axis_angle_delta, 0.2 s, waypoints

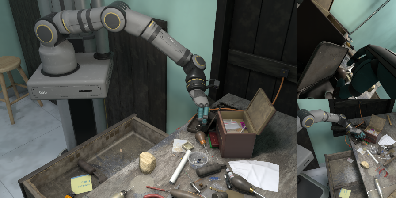R 372 513 40, 43 -2 -90, 90 -4 43, 22, tips 13 15 91, 14 62 91, 5 37 62. Camera 1094 343 578, -86 0 -52, 2 100 -3

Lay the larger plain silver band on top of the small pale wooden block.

position: -0.8 -0.1 0.3; rotation: 0.06 1.00 0.00 2.9; gripper: 0.7; thumb: 0.1 1.0 0.0; index: 0.1 -1.0 0.0; middle: -0.1 0.0 -0.1
